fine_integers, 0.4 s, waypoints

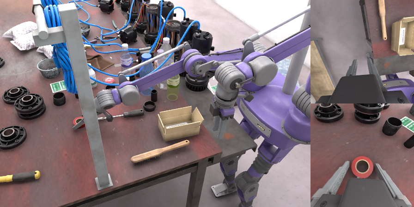R 838 -300 19, 52 -42 -74, -63 -78 0, 76. L 394 170 241, 0 0 -100, -11 -99 0, 29. Camera 853 718 972, -28 -70 -66, -93 37 0
83795,-29971,1896,25725,-9057,9891,7591,39445,16965,24107,31333,-1720,-58,2897

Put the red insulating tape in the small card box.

83804,-29967,1879,25730,-9053,9887,6191,39437,16971,24095,31336,-1713,-71,2897
